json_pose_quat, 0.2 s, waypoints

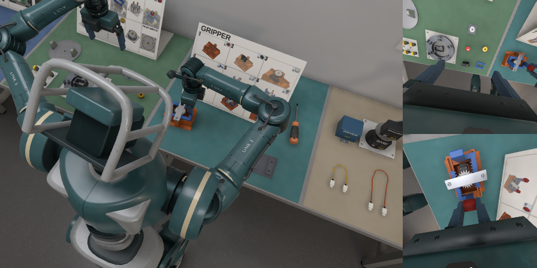R 433 -25 103, 0 1 -100, 99 12 0, 26. L 445 302 282, -1 0 -100, 1 -100 0, 110. Base. Camera -153 -279 1040, 46 16 -87, 40 -92 4
{"right": {"position": [0.433, -0.025, 0.103], "rotation": [0.002, -0.663, -0.749, -0.004], "gripper": 0.026}, "left": {"position": [0.445, 0.302, 0.282], "rotation": [0.000, -1.000, -0.005, 0.004], "gripper": 0.110}, "base": [0.000, 0.000, 0.000]}

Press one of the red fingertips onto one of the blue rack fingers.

{"right": {"position": [0.433, -0.025, 0.099], "rotation": [0.006, -0.663, -0.749, -0.005], "gripper": 0.040}, "left": {"position": [0.444, 0.302, 0.282]}}
